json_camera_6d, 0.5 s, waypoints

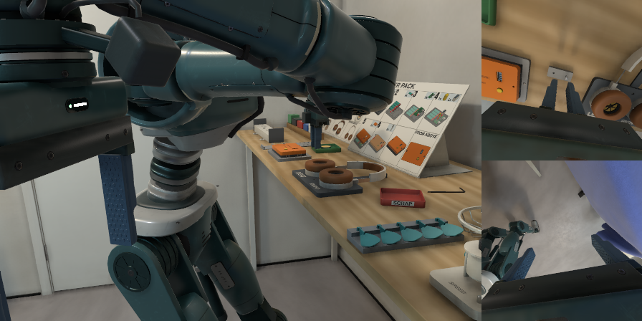R -113 71 251, 4 97 24, -28 25 -93, 110. L 259 -55 1306, 4 97 25, 21 23 -95, 18. Base. Camera 1200, -4 -97 -24
{"right": {"position": [-0.113, 0.071, 0.251], "rotation": [0.960, 0.026, -0.278, -0.276, 0.246, -0.929], "gripper": 0.110}, "left": {"position": [0.259, -0.055, 1.306], "rotation": [0.976, -0.093, 0.197, 0.214, 0.233, -0.949], "gripper": 0.018}, "base": [0.000, 0.000, 0.000]}

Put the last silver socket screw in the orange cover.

{"right": {"position": [-0.113, 0.070, 0.251], "rotation": [0.960, 0.026, -0.278, -0.276, 0.247, -0.929], "gripper": 0.110}, "left": {"position": [0.262, -0.025, 1.304], "rotation": [0.983, -0.083, 0.163, 0.178, 0.234, -0.956], "gripper": 0.018}, "base": [0.000, 0.000, 0.000]}
